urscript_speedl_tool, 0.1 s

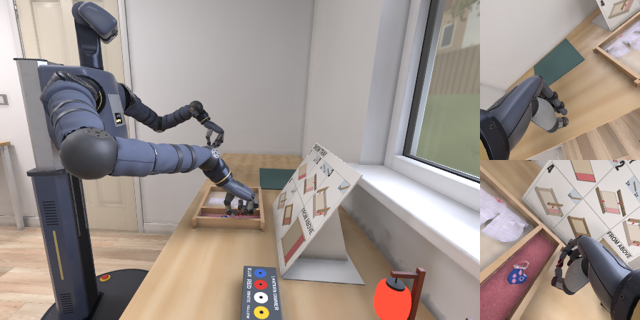R 10 357 705, 0 100 0, 99 0 11, 10, tips 17 29 107, 18 64 108, 6 44 65, -10 42 57, -21 41 52. L -120 232 1233, 0 100 0, -100 0 6, 4, tips 9 -15 124, 18 -28 115, 5 -40 120, -13 -47 121, -28 -49 109. Base. Camera 408, 0 24 97, 100 -2 0

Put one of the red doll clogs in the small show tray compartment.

speedl(in_tool([0.110, 0.022, -0.002, 0.02, 0.04, 0.19]), a=5) # right
rq_move(239) # right
set_thumb([0.000, 0.000, 0.000]) # right
set_index([0.000, 0.000, 0.000]) # right
set_middle([0.000, 0.000, 0.000]) # right
set_ring([0.000, 0.000, 0.000]) # right
set_little([0.000, 0.000, 0.000]) # right
speedl(in_tool([0.000, 0.000, 0.000, 0.00, 0.00, 0.00]), a=5) # left
rq_move(243) # left
set_thumb([0.000, 0.000, 0.000]) # left
set_index([0.000, 0.000, 0.000]) # left
set_middle([0.000, 0.000, 0.000]) # left
set_ring([0.000, 0.000, 0.000]) # left
set_little([0.000, 0.000, 0.000]) # left
set_base([0.000, 0.000, 0.00])
